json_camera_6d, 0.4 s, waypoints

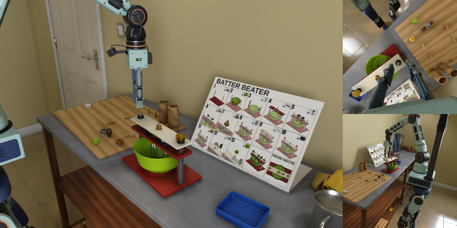R -118 -52 965, -1 92 40, -27 -39 88, 42. Base. Camera 559, 0 -92 -39
{"arm": {"position": [-0.118, -0.052, 0.965], "rotation": [-0.962, 0.097, -0.256, -0.274, -0.386, 0.881], "gripper": 0.042}, "base": [0.000, 0.000, 0.000]}

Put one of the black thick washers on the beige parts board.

{"arm": {"position": [-0.110, -0.040, 0.963], "rotation": [-0.985, 0.065, -0.159, -0.172, -0.394, 0.903], "gripper": 0.042}, "base": [0.000, 0.000, 0.000]}
